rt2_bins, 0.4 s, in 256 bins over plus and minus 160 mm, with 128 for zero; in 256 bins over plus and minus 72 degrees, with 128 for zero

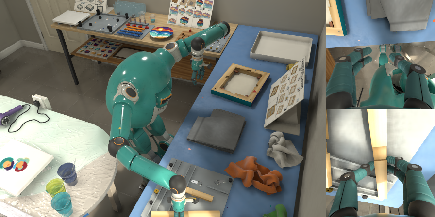R 539 -525 829, 0 0 -100, 50 -87 0, 23, tips 0 -20 145, 12 20 146, -12 20 146. L 293 137 1052, 0 1 -100, -1 -100 -1, 40, tips 0 29 146, 12 -28 147, -12 -28 147. Base. Camera 872 -1050 2027, -43 61 -67, 85 53 -7

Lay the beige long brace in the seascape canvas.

0 128 128 131 128 128 128 240 128 130 127 128 126 128 128 125 127 128 128 128 128 128 128 173 128 128 128 128 128 128 128 128 128 128 128 128
